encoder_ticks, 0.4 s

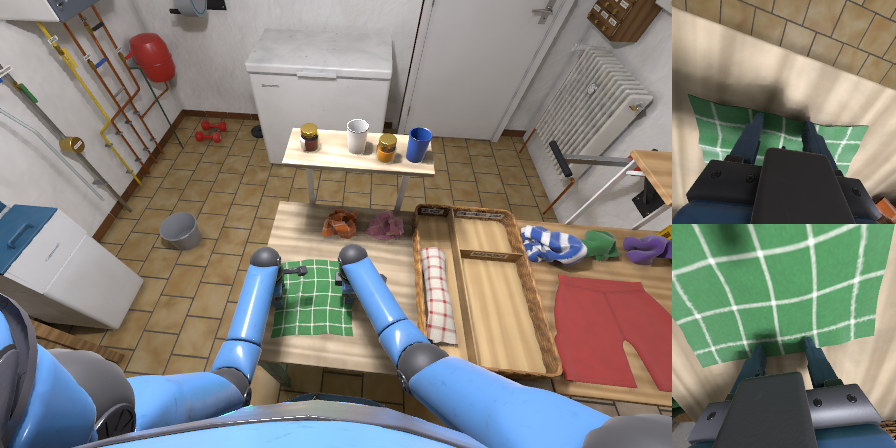R joints -28 18 62 0 -80 -65, 481 2 20, 0 0 -100, 100 7 0, 56. L joints 2 3 83 0 -86 96, 449 226 21, 0 0 -100, 99 13 0, 56. Torso joints 802. Base. Head 6 54. Camera 103 7 918, 58 6 -81, 10 -99 0
1725,2257,2753,2050,1133,1304,56,2066,2082,2988,2049,1073,3137,56,802,0,0,2048,2113,2665

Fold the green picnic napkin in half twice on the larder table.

1727,2258,2743,2050,1142,1302,56,2065,2082,2982,2049,1080,3133,56,802,0,0,2048,2113,2665
